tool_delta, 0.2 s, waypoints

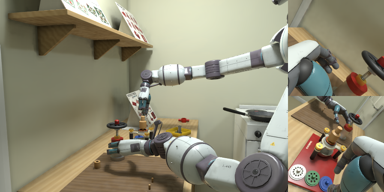R 4 288 1508, 0 100 0, -33 0 -94, 15, tips 22 33 153, 23 83 155, 9 54 93. L -107 368 1073, -38 35 85, 91 0 41, 77, tips 21 -9 154, 34 -106 155, 9 -107 155. Base. Camera 457, 0 12 99, 100 1 0

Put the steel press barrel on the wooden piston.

R500500500500500501499t500500500i500500500m500500500 L500500505500500500501t500500500i500501500m500500500 B500500500
